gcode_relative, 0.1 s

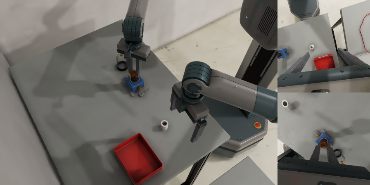R 711 -79 110, 0 0 -100, 65 -76 0, 25. L 688 279 212, 0 0 -100, 0 100 0, 128. Camera 1019 608 1041, -24 -51 -82, -90 44 0

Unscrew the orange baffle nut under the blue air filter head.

T1 G91 G1 X-0.1 Y0.5 Z0.0 A0.0 B0.0 C0.0 S13.9
